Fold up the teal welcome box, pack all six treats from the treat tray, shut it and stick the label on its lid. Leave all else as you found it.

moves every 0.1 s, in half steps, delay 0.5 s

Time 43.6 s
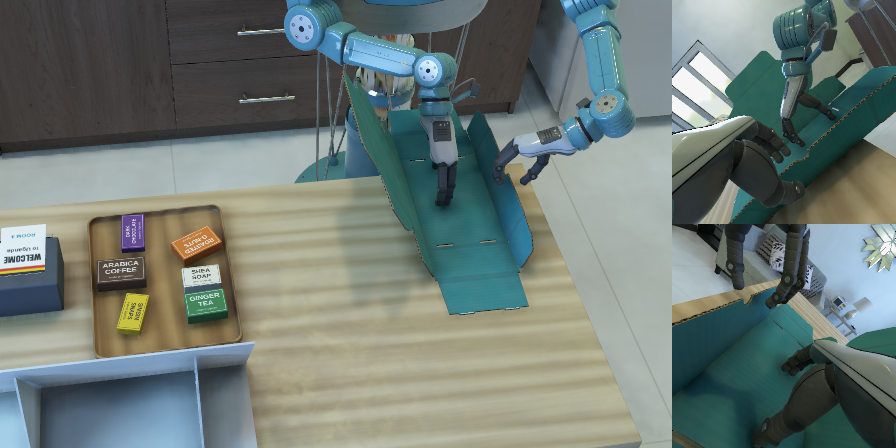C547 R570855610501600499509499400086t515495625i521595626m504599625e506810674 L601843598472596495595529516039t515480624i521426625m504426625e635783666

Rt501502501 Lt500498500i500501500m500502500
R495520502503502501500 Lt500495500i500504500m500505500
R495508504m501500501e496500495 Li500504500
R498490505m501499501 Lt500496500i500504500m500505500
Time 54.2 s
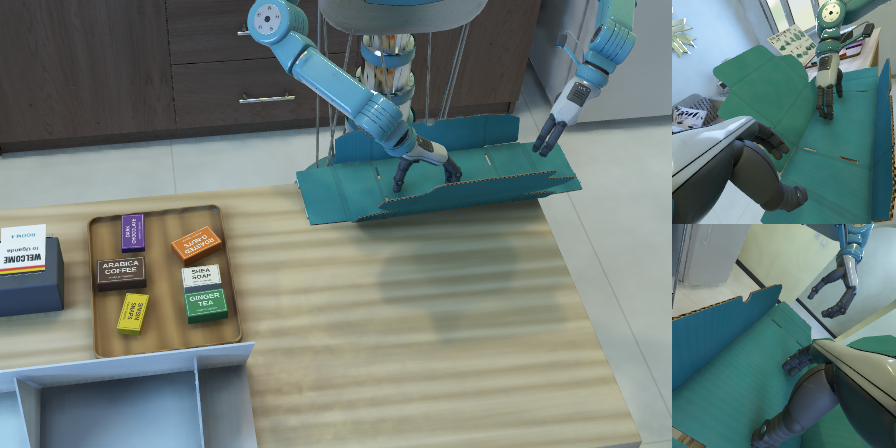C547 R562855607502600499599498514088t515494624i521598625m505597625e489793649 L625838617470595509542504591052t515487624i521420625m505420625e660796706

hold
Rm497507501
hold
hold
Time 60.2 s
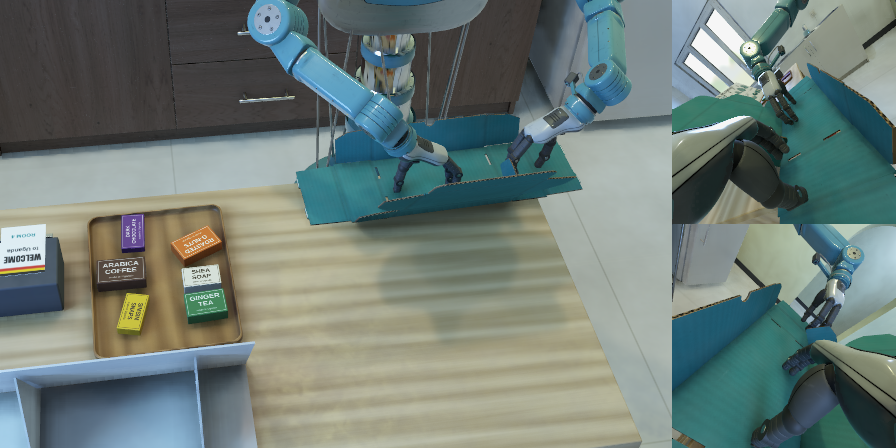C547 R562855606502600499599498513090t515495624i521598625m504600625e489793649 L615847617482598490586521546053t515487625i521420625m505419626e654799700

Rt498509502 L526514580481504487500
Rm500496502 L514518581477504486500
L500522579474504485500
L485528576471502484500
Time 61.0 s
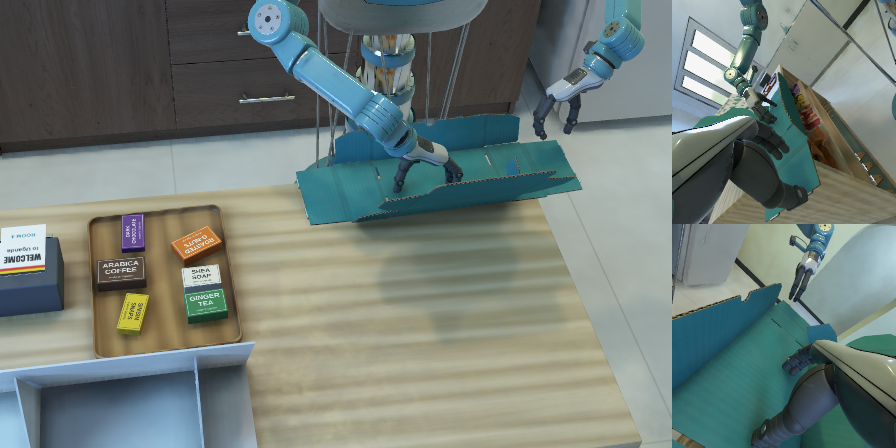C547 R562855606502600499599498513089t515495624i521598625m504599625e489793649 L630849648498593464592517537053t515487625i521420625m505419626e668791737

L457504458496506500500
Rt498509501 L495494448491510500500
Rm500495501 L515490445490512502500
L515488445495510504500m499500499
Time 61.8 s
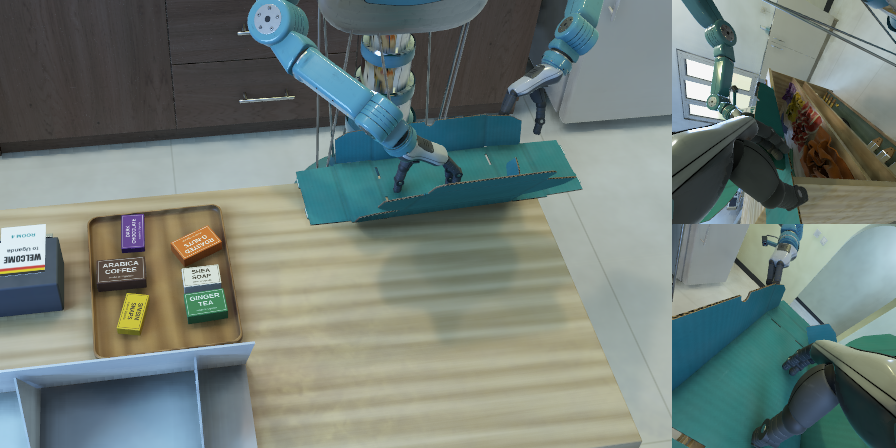C547 R562855606502600499599498513089t515495624i521598625m504599625e489793649 L617853647501584446595517528053t515487625i521420625m505420626e660797742

L480496474533498512500
L479498481534498509500
L479502483535498511500
L481502482535498511500
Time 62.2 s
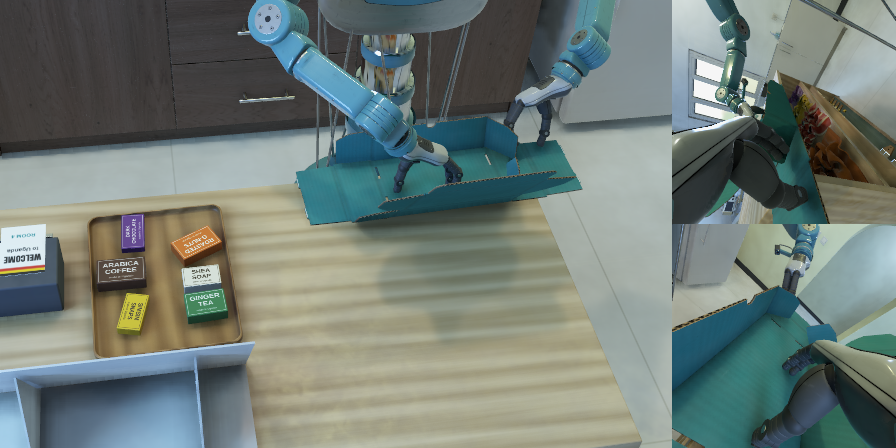C547 R562855606502600499599499513089t515495624i521598625m504599625e489793649 L616851637492589455592524530052t515487625i521420625m504420625e659800730

Rt498509501m499494502 L477502482536500508500m500499501
L471502484536500506500
L469502485536500506500
L467504490534500507500
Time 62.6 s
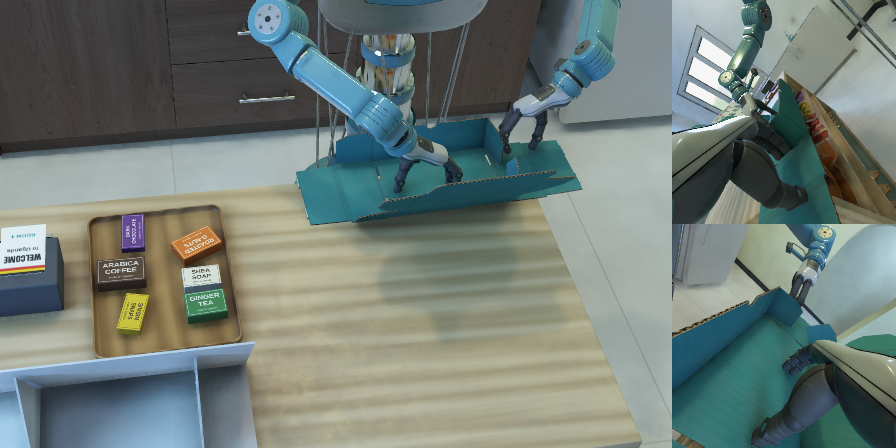C547 R562855606502600499599498513089t515495625i521598625m504599625e489793649 L611851633485596478590523538052t515487625i521420625m504420625e657801718

Rt498508501 L458502494529502502500
Rm500494501 L450502500523502497500
L448504512515502494500m500501499
L454508520509504492500
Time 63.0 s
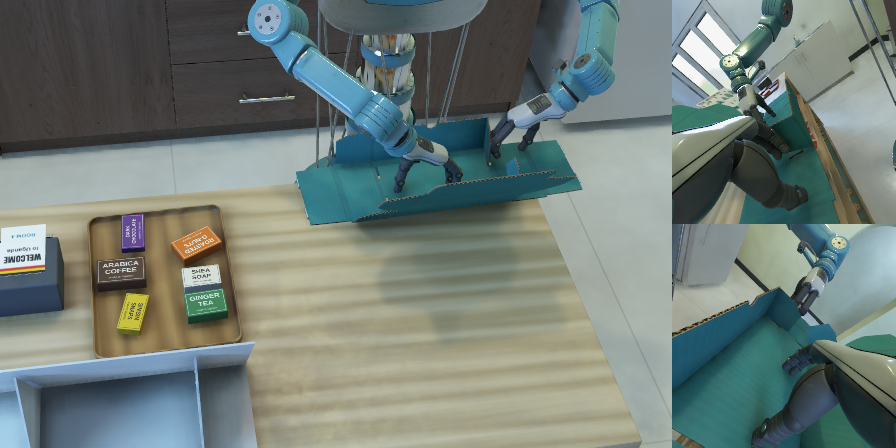C547 R562855606502600499599498513089t515495625i521598625m504599626e489793649 L604851631479597506588517544053t515487625i521420625m504419626e653801706

L472506517
Li500498500
hold
L505502496
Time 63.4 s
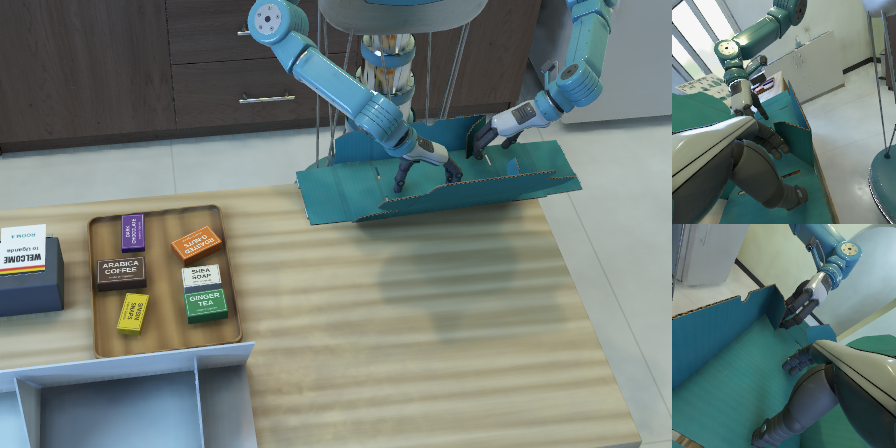C547 R562855606502600499599498513089t515495624i521598625m504598625e489793649 L596851633480596520589509544052t515487625i521421625m504419626e648802699

L528498483496498506500
L552494473491496508500
L561496480481496506500i500500501
Rm499495501 L556498493472498501500i500501501
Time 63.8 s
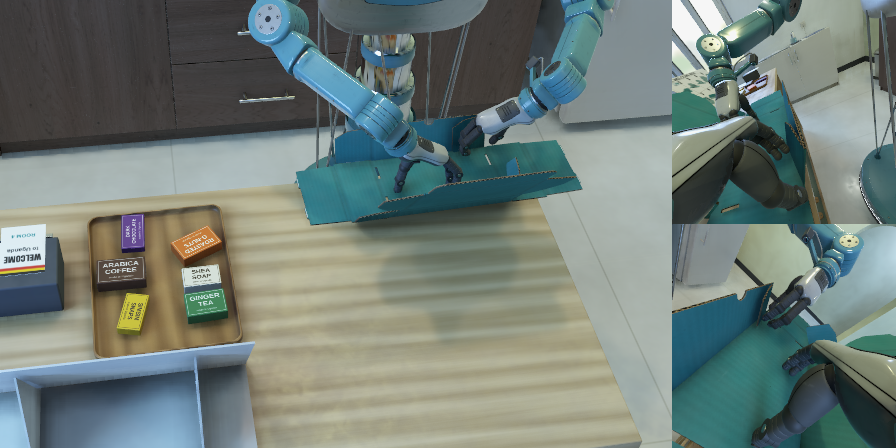C547 R562855606502600499599498513089t515495624i521598625m504598625e489793649 L592852635483596522590506543053t515487625i521419625m504420625e647803699

L550500504465498496500i500501500
Rt499508501 L542500506462498493500
Rm500495501 L524500505476500495500
hold
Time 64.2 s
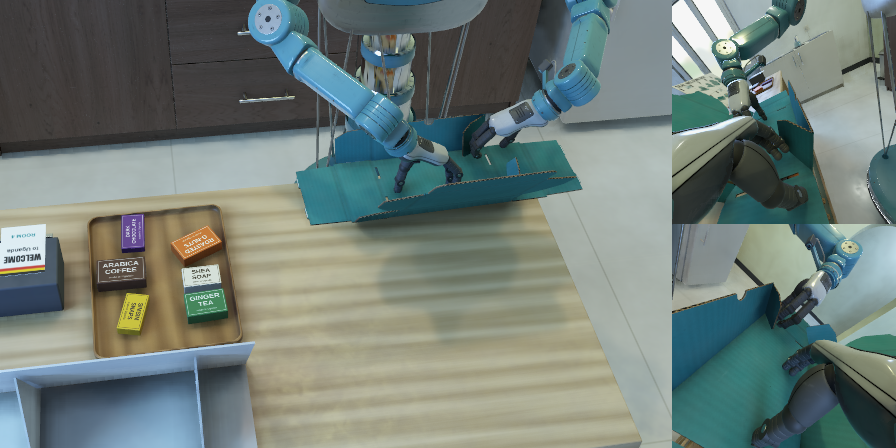C547 R562855606502600499599498513089t515495624i521598625m504598625e489793649 L602851631478597512589514544053t515487625i521418626m504420625e650801701

hold
L501502497500500500500
Rm500495502 L501502497
hold
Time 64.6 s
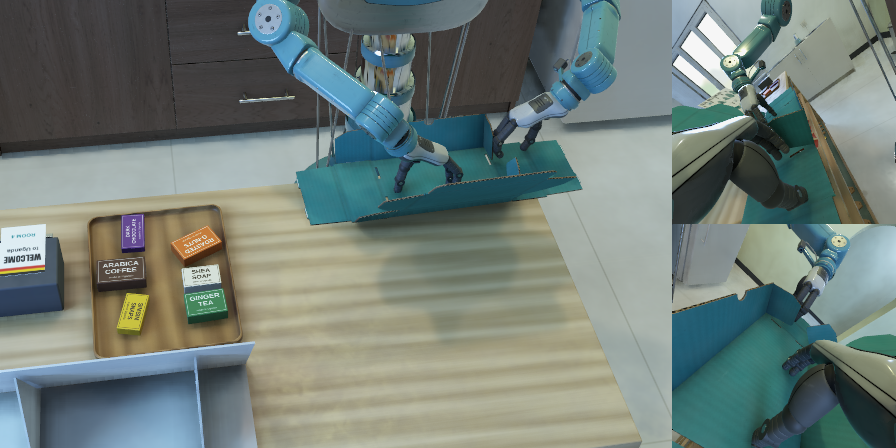C547 R562855606502600499599499513089t515495624i521598625m504599625e489793649 L609850632482598492589520541052t515487625i521420625m504420625e656801711

R493524503i500498500m500494501 L501500497t500502500i500498500m500498501
R495506504t500509500i500492500m500491500 L521480502t500507500i500492500m500492501
R497482503t500513500i500488500m500487500 L542452506501498497500t500513500i500487500m500487500
R485454500503502501500t501511500i500488500m500487500 L537428495504496494500t500516500i500485500m500484500
R465432496502506499500t500510500i500490500m500489500e447478488 L513418479506496489500
R435448491505510498500t501513500i500492500m500496500 L485420461507494486500
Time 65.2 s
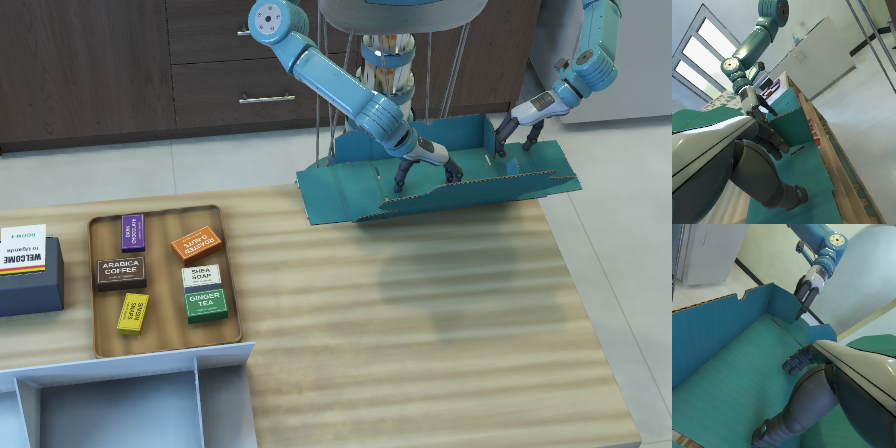C547 R562855606502600499599498513088t515495624i521598625m504599625e489793649 L609850632482598491589520541053t515487625i521419625m504420625e656801711

R414476488509514496500t500499500i500499500m500499500 L464430453509492485500
R401494484511518495500t500501500i500499500m500498500 L443452451508492488500
R396498482511520495500t500512498i500490499m500493499 L427474453505492491500
R398498477512524497500t500500499i500499500m500499500 L416492458504492494500
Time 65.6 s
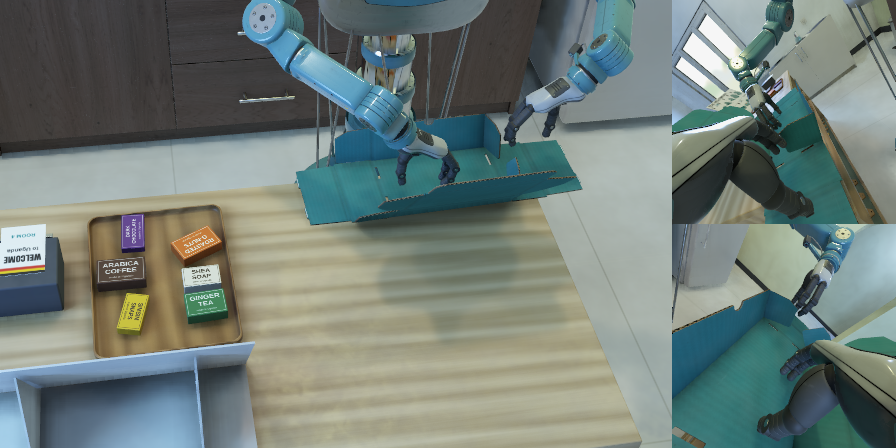C547 R557845606501600500599499511057t515510625i521582625m504583625e483791648 L615835629488599493589514544088t515505625i521402626m504402626e662796710

R401498474514528496500t500498500m500501500 L414502463504492494500
R406500469518534496500m500502501 L418520466502492495500
R410502463520540496500 L425536468502494495500
R427504458522544495500 L442560477
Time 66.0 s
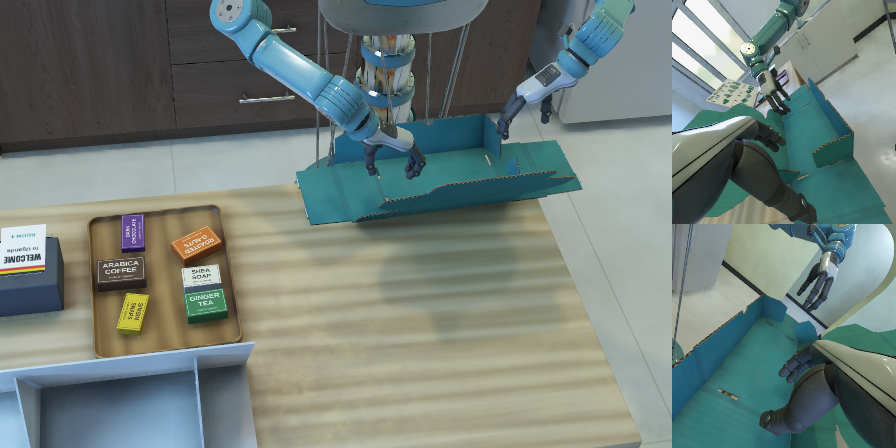C547 R539843604504600507600496499049t515516624i521578625m504580625e467789651 L605826621495600498587505549089t515505625i521402626m504401626e657794695

R451504454521546493500 L460582489499498498500
R482502453520546491500 L476596495
R505502456519546489500 L486594497
R510502469513532494500 L493566499
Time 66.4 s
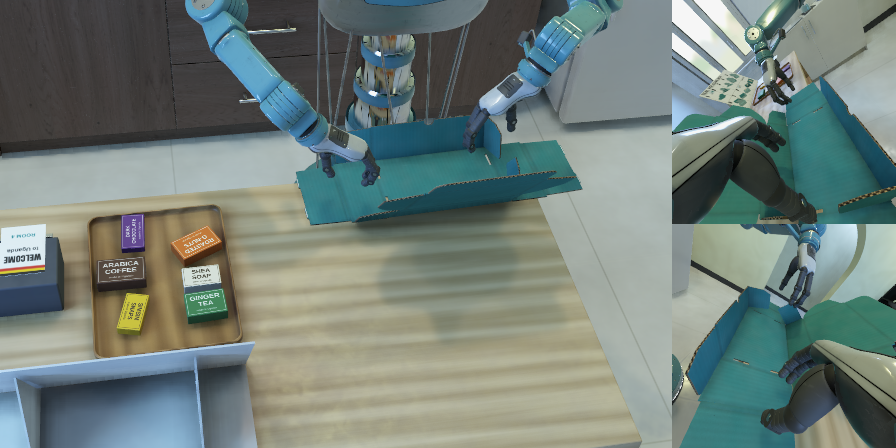C547 R517843597512598518595494470051t515514624i521580625m504581626e458787655 L586831613500600500584500554089t515505625i521402626m504401626e644796685

hold
R502500499500502500500 L500504500
hold
hold
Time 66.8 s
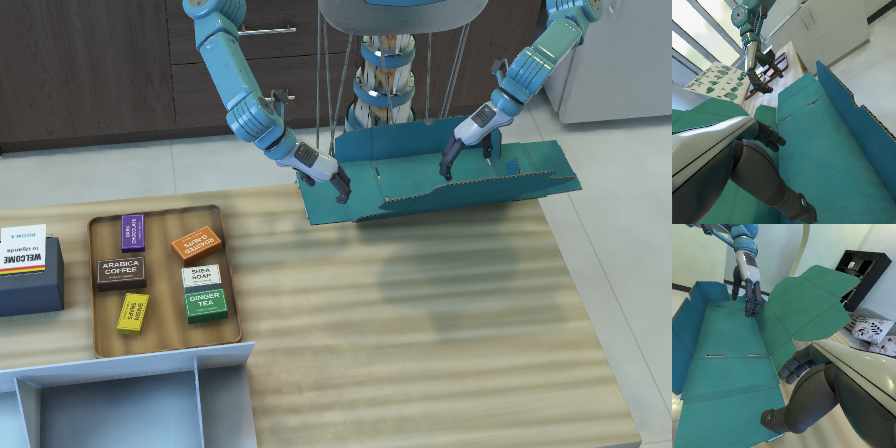C547 R514843589524593526582495443051t515514624i521580625m504580626e459787654 L581848612501600501584499554089t515505625i521402626m504401626e636801685

hold
hold
L499498503
hold
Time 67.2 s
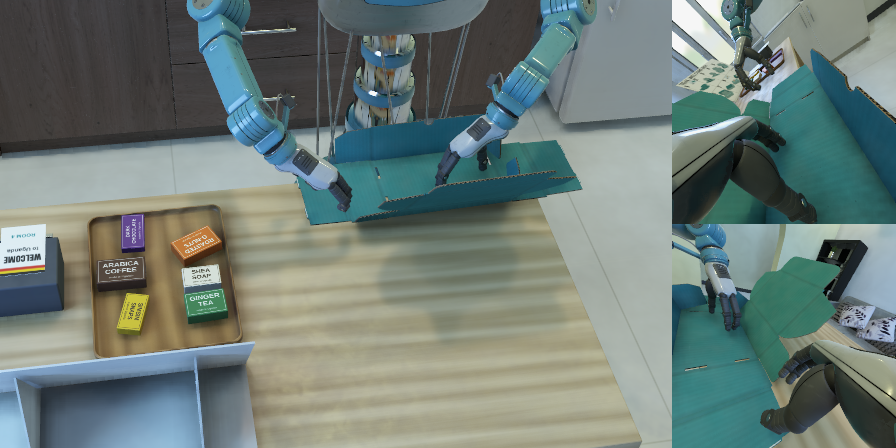C547 R515843587527593527578495438051t515514624i521580625m504580626e460787654 L581852612501600500584499554089t515505625i521402626m504401626e635801686

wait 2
R507520477502516499500 L497512499
R517540453505532498500 L497524497
R529548448505536498500 L497530497
R540542456504534498500 L499528498
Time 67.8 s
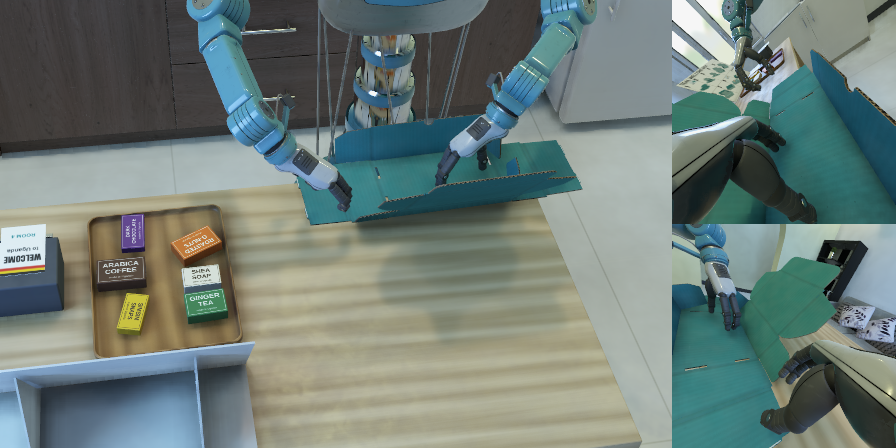C547 R515843587527593527579495438051t515514624i521580625m504580626e460787654 L581851612501600500584499554089t515505625i521402626m504401626e636801686

R551530482502522499500 L503526503m500498500
R557516506
R529500527499490498500e487506510 Lt500498500m499496501
R494488540500476496500 Lm499495501
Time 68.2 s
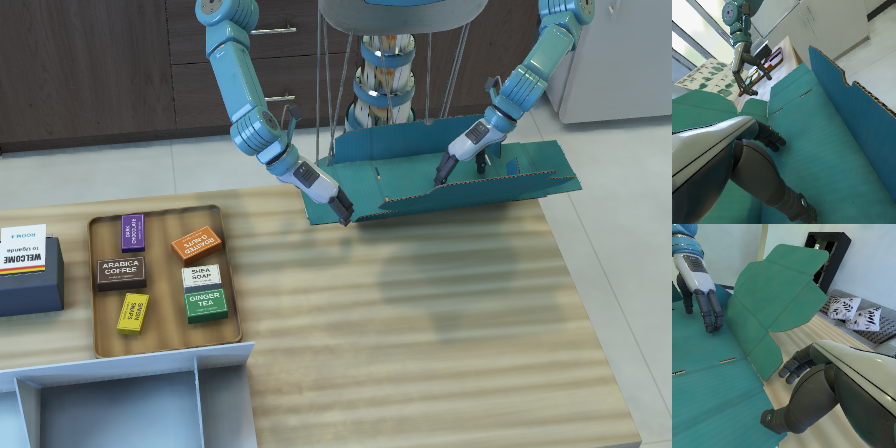C547 R518849580532591525567496426051t515514624i521580625m504580626e468789651 L580854611500600499584500554088t515505625i521402626m504403625e634802686

R475484544500470496500 Lt500497500
R481484541497468497500 Lt500497500m499494502
R490488537492466497500 Lt500496500
R499492533488464499500 Lm499493502
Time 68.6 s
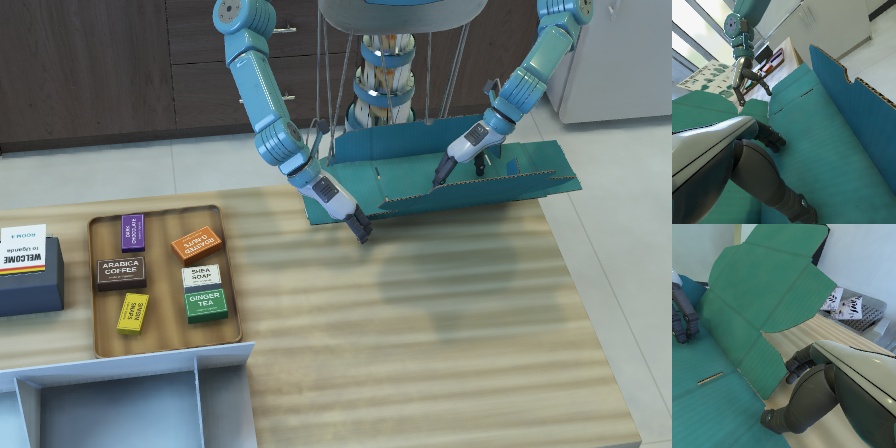C547 R527852582534591524563496423052t515514624i521580625m504580626e472791651 L580855611500600499584501554089t515507624i521402626m505404624e634802686

R502492530488464499500
R503494527486464497500 Lt500496501m498493501
R509496520482468499500 Lm498492501
R515498513476472500500i501499500
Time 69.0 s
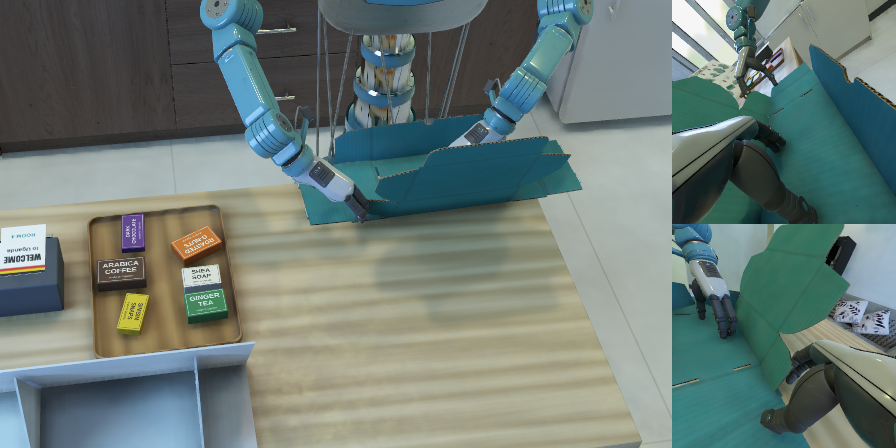C547 R524850590531591528578493437052t515514624i521581625m504580626e466791654 L580854611499600498584502554089t515506624i521402626m505404625e634802686

R519500509474474500500 Lt500495501
R520502506474474500500 Lm498491501
R521502508474474500500
R521502508472474501500 Lm498491501
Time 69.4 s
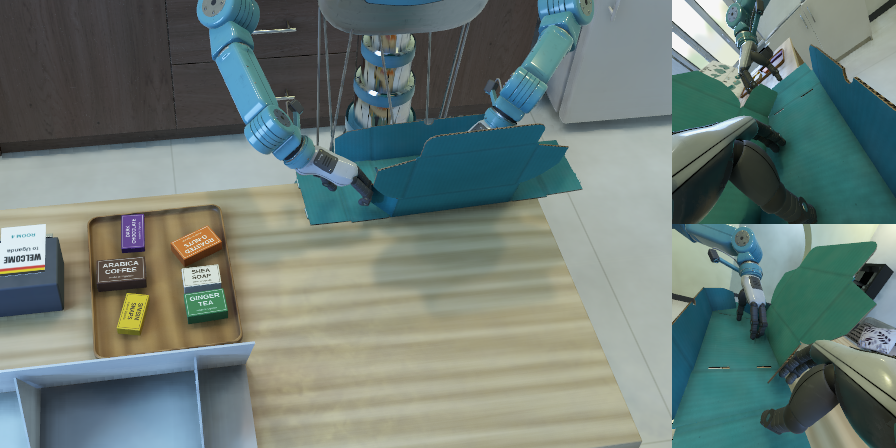C547 R524848595525594524591486460052t515514624i521580625m504580626e464791655 L580854611499600498584502554089t515506624i521402626m505403625e634802686

R523504507470476502500 Lt500495502m498490501
R529506507469480503500
R534506507467486506500
R539506505466492508500 Lm498490500
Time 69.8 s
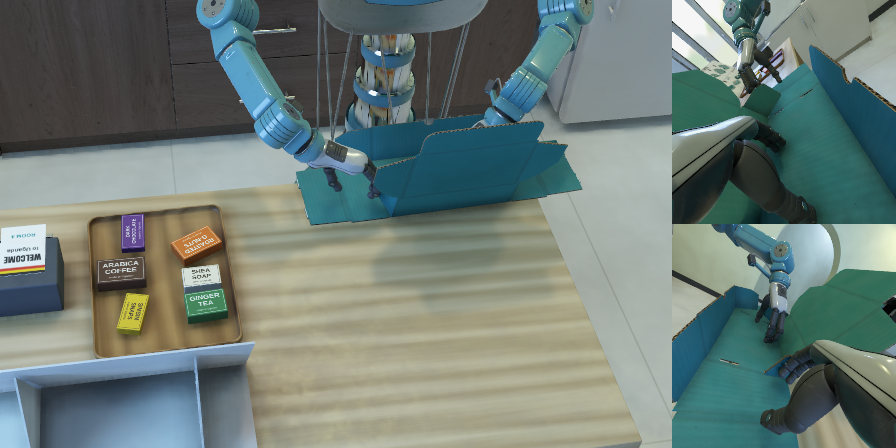C547 R528848597521597509596481481052t515513624i521580625m504580626e464792656 L580854611499600498584502554088t515506624i521402626m504403625e634802686

R546506500472496510500i499501500e503504503 Lt500498500m499494500
R552506495477498512500m500501499 Lt500495501i500504501m499500500
R556510482486500513500 Lt500489502i500508501m500504500
R552516475494502511500 Lt500485502i500509501m500504500
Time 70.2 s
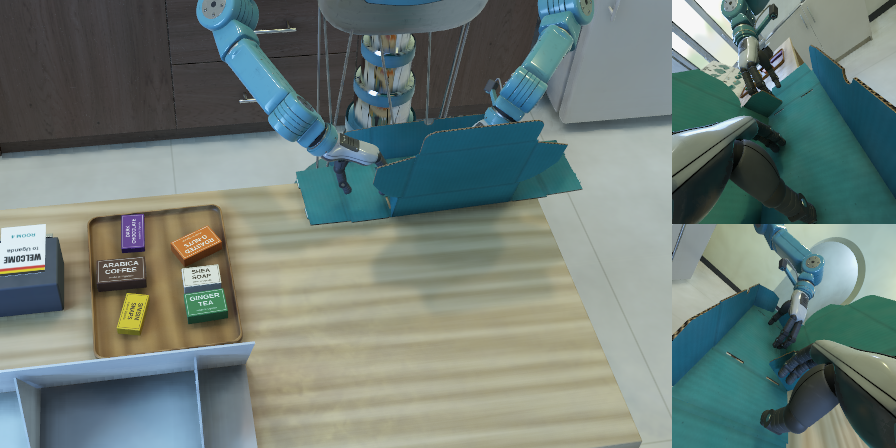C547 R534849598519598490598481500052t515513624i522580625m504580626e464794658 L580854611499600498584502554088t515505625i521402626m504402626e634802686

R532512479499502507500 Lt500487502i500505501
Lt500489502i500504501m500502501
Rm501502501 Lt500492501i500502500
R496502500 Lt500493501m500501501
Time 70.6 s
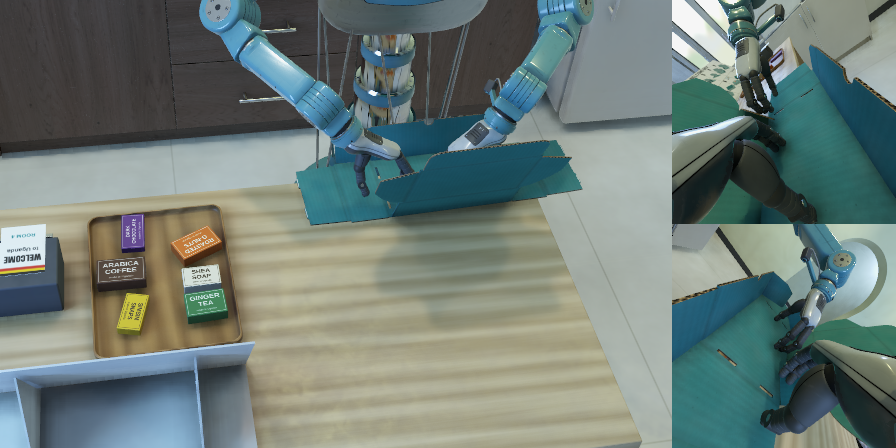C547 R544850596511596473599490504052t515513624i521580625m504580625e468795657 L580854611499600498584501554087t515506625i521405626m504403625e634802686

R474496511502500495500
R452490521506498489500 Lt500494501i500501500
R442490517515500485500 Lt500495501i500499500m500500501
R443494505527502486500m499500500 Lt500496501
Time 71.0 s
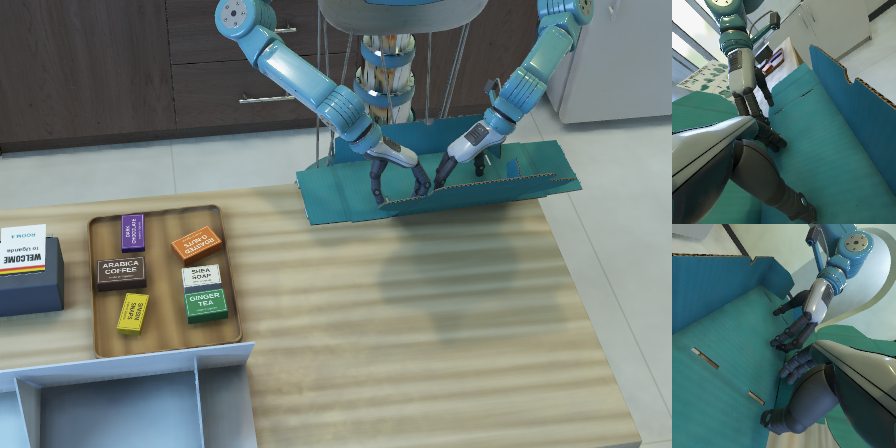C547 R548851594507596473600493503052t515513624i521580625m504580625e473795655 L580854611499600499584501554086t515505625i521405626m504403625e634802686

R450496496535504489500m499499500 Lt500497501i500498500
R459496492535506491500 Lt500498500m500499501
R475498493525504493500
Lt500495501i500501500m499500501
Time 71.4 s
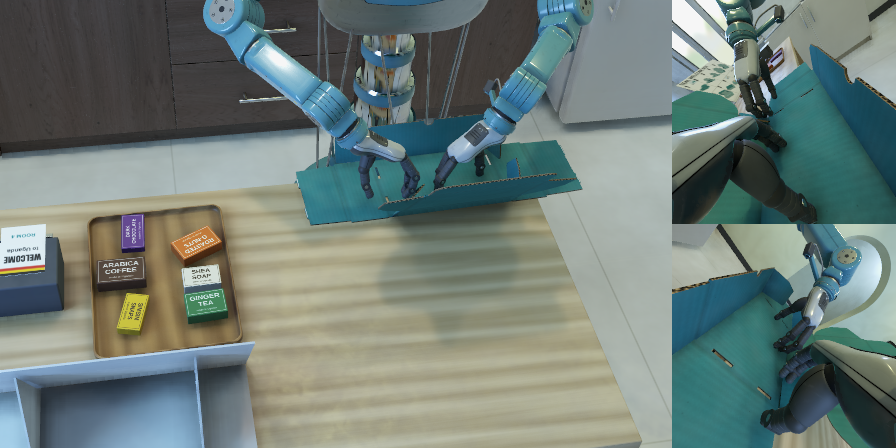C547 R540849598514596477599486503052t515513624i521580625m505581625e465795658 L580854611500600498584501554086t515505625i521405626m505403625e634802686

Lt500496501
Li499500500m499499501
Lt500497500i500499500
Lt500498500
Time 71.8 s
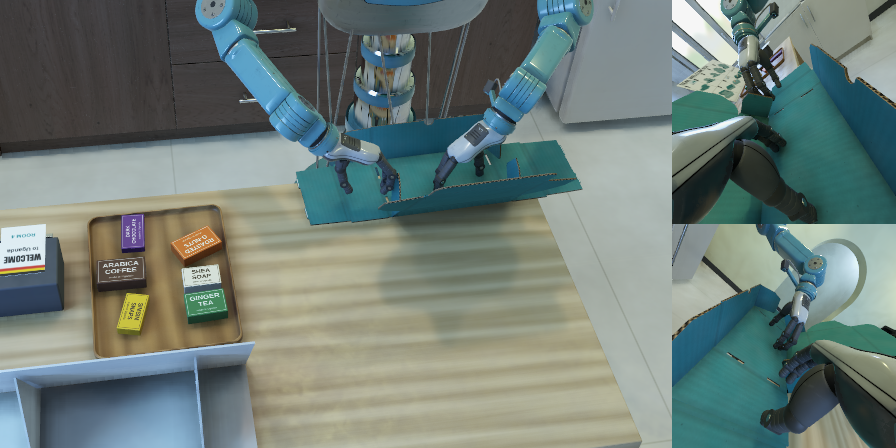C547 R531848598521598499598479496052t515513624i521580625m504580625e464793657 L580854611500600498584501554087t515506624i521403626m505403625e634802686

hold
R501504497 Li500499500
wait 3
R465492496
R433482497498500501500
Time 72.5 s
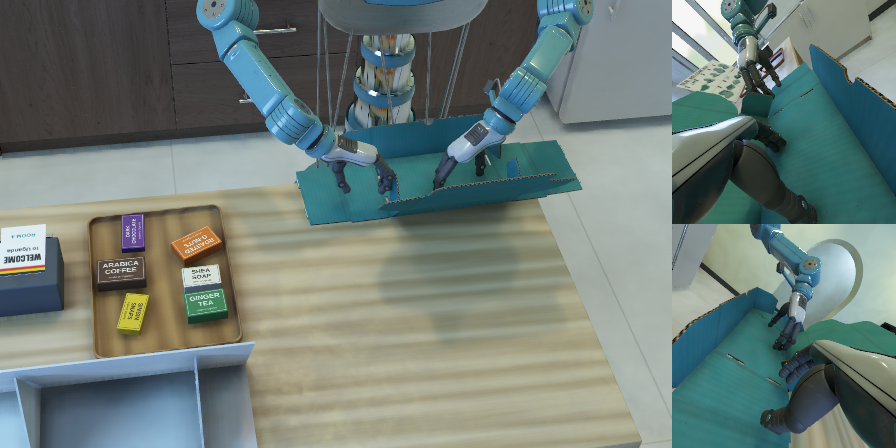C547 R531849598521598499598479496052t515513624i521580625m504580625e464793656 L580854611500600498584501554088t515506624i521403626m504403625e634802686

R418484512492498501500
R422492532486498502500
R426500546482496504500
R432506554477496503500
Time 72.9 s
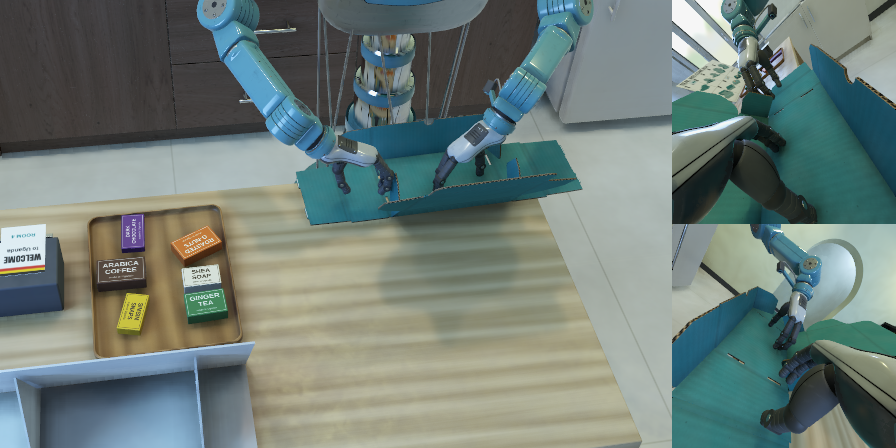C547 R527847598521598499598479496052t515513624i521580625m504580625e463793657 L580854611500600498584501554088t515506624i521402626m504403625e634802686

R438512562476496504500e423472573
R446518567473496503500
R462524573470496502500
R479530577470498500500
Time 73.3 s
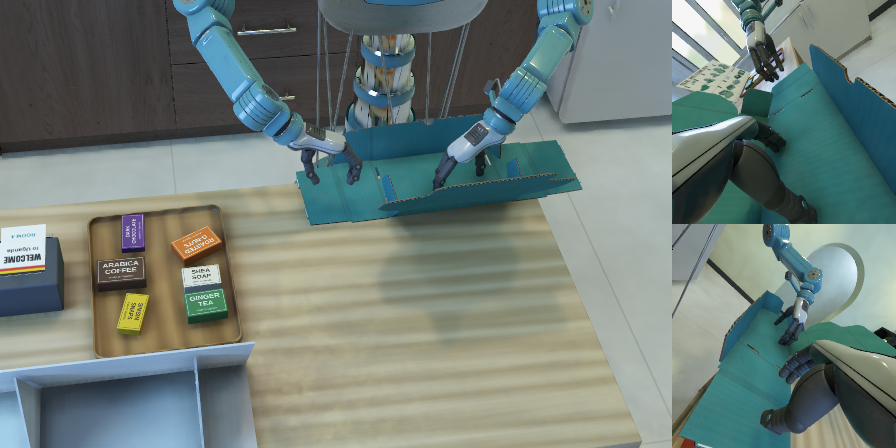C547 R511846605519597488598481500052t515513624i521580625m504580625e448790667 L580854611500600498584501554088t515506624i521402626m504403625e634802686

R500534574470500500500
R521534567474500500500
R549524546485498500500
R566512517493498499500
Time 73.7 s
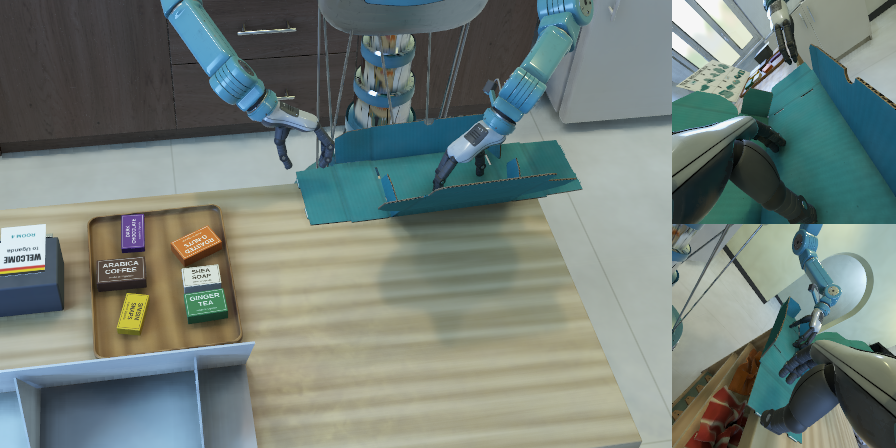C547 R501849617517594471598484506052t515513624i521580625m504580625e434784683 L580854611500600498584501554088t515506624i521402626m504403625e634802686

R551500482495496498500
R525492456494490496500
R508488444493488494500
R511486441497490493500
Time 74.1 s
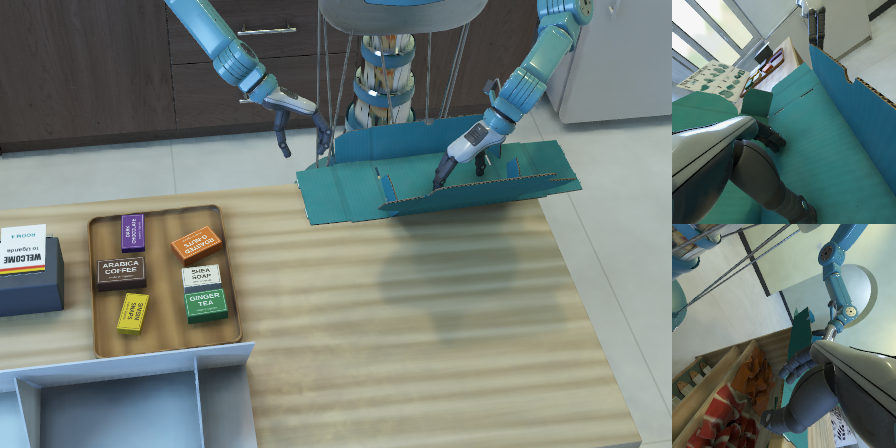C547 R507855631517587454598485509052t515513624i521580625m504580625e430783694 L580854611500600498584501554088t515506624i521402626m504403625e634802686

R522486446510498493500
R535488454525504491500
R538492466533506494500
R534494478535504500500
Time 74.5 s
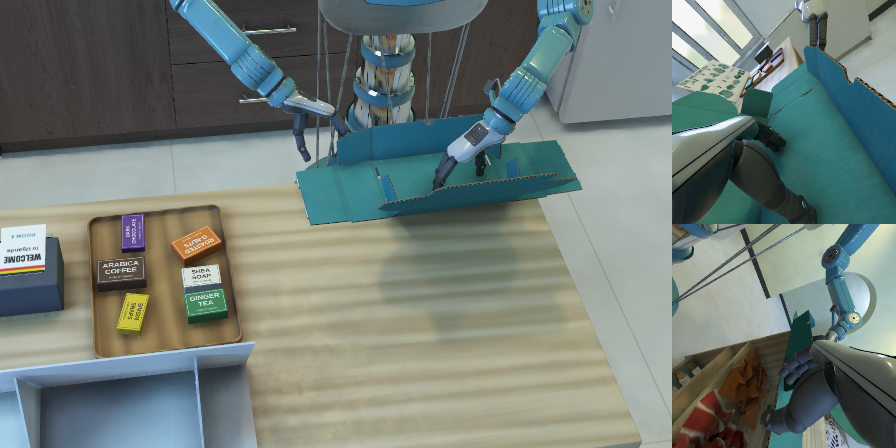C547 R513853622523584451597483516052t515513624i521580625m504580625e435789690 L580854611500600498584501554088t515506624i521402626m504403625e634802686

R531496486537504504500
R528498490537502505500m500501500
R529500492536502506500
R527500492534502507500
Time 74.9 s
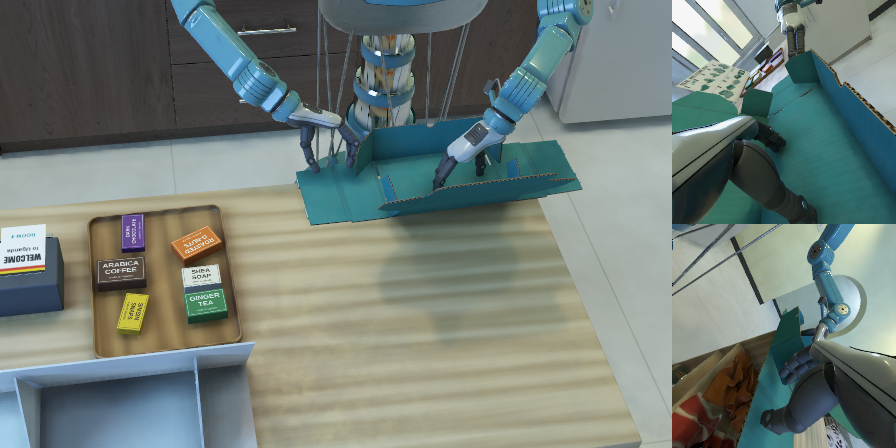C547 R519851615527589463596476512052t515513624i521580625m504580625e442793681 L580854611500600498584501554088t515506624i521402626m504403625e634802686

R529500496534500509500
R530502498536500508500
R535504500536500508500
R539504505534500509500
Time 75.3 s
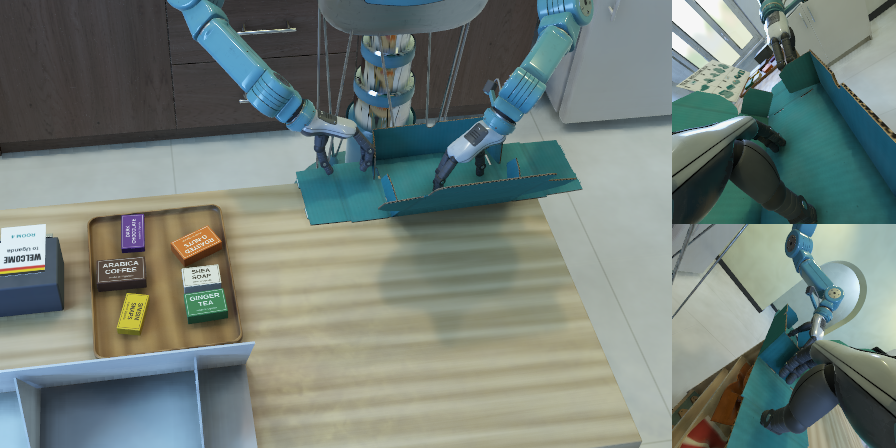C547 R525850614523596487597477505052t515513624i521580625m504580625e449794671 L580854611500600498584501554088t515506624i521402626m504403624e634802686

R543502514526498510500
R544502525519498513500e531496476
R539506535510496513500i501501500
R532508538505496511500
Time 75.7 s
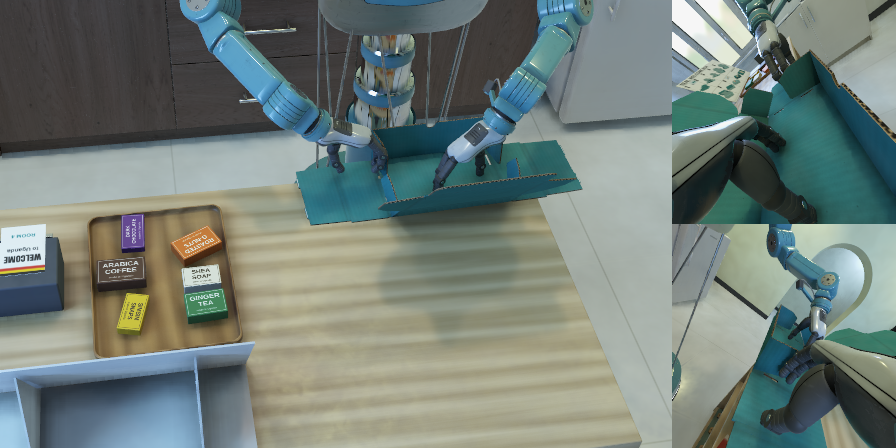C547 R532851615517597515598483498052t515513624i521580625m504581625e458794662 L580854611500600498584501554088t515506624i521402626m504403625e634802686

R519508529
hold
hold
R499500492
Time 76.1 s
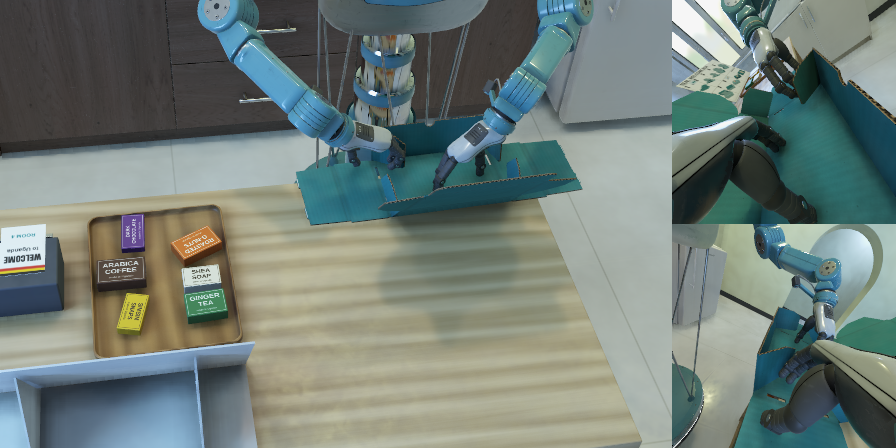C547 R539851620509596527600491498052t515513624i521580625m504581625e465794657 L580854611500600498584501554088t515506624i521402626m504403625e634802686

R484496474498502495500
R467492455495504489500
R452494456485504487500
R451496467475502487500
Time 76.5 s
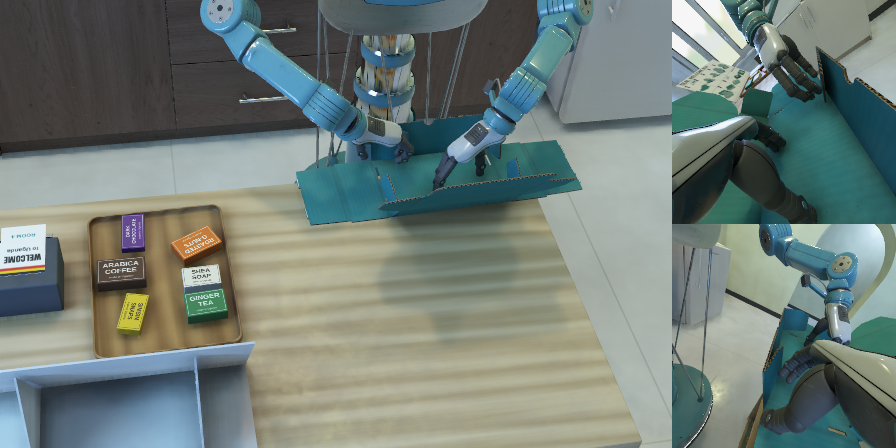C547 R541852624507596528600493499052t515513624i521580625m504581625e466795657 L580854611500600498584501554088t515506624i521402626m504403625e634802686

R452498480466502487500
R459500487465500489500
R476502495476500495500
R492502497
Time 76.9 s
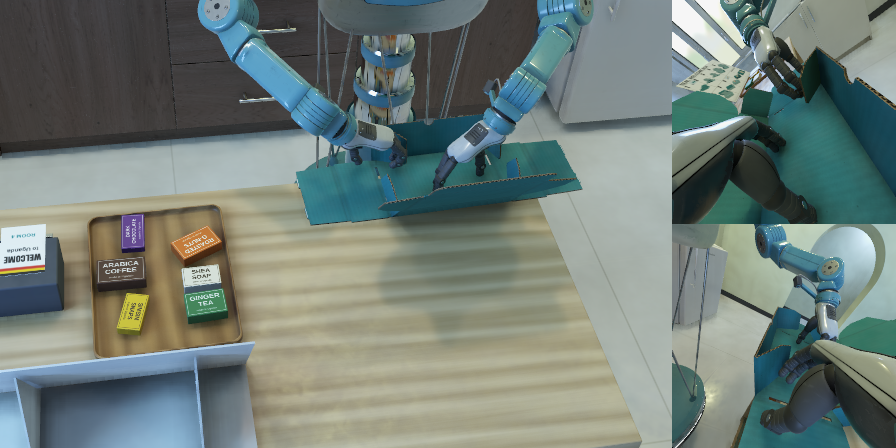C547 R535850617513596523599487498052t515513624i521581625m504581625e463794658 L580854611500600498584501554088t515506624i521402626m504403625e634802686

hold
R501502497500500500500
hold
R485488491501500493500t500494500i500505500m500505500
